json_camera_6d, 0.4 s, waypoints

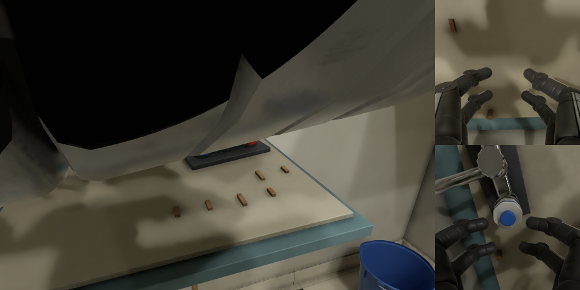R -63 -72 661, 3 91 40, 16 39 -90, 44, tips 18 -30 132, 18 30 131, -18 23 131, -18 -23 131. L -223 1 502, 3 91 40, -97 12 -21, 42, tips 18 29 146, 18 -29 147, -18 -29 146, -18 29 147. Base. Camera 336, -3 -91 -41
{"right": {"position": [-0.063, -0.072, 0.661], "rotation": [0.986, -0.096, 0.135, 0.162, 0.394, -0.904], "gripper": 0.044, "thumb": [0.018, -0.030, 0.132], "index": [0.018, 0.030, 0.131], "middle": [-0.018, 0.023, 0.131], "ring": [-0.018, -0.023, 0.131]}, "left": {"position": [-0.223, 0.001, 0.502], "rotation": [0.239, 0.386, -0.891, -0.971, 0.121, -0.208], "gripper": 0.042, "thumb": [0.018, 0.029, 0.146], "index": [0.018, -0.029, 0.147], "middle": [-0.018, -0.029, 0.146], "ring": [-0.018, 0.029, 0.147]}, "base": [0.000, 0.000, 0.000]}

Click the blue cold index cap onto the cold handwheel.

{"right": {"position": [-0.062, -0.076, 0.659], "rotation": [0.986, -0.096, 0.136, 0.163, 0.394, -0.905], "gripper": 0.030, "thumb": [0.018, -0.023, 0.131], "index": [0.018, 0.023, 0.131], "middle": [-0.018, 0.023, 0.131], "ring": [-0.018, -0.023, 0.131]}, "left": {"position": [-0.223, 0.001, 0.501], "rotation": [0.239, 0.387, -0.891, -0.971, 0.120, -0.208], "gripper": 0.042, "thumb": [0.018, 0.029, 0.146], "index": [0.018, -0.029, 0.146], "middle": [-0.018, -0.029, 0.147], "ring": [-0.018, 0.029, 0.146]}, "base": [0.000, 0.000, 0.000]}
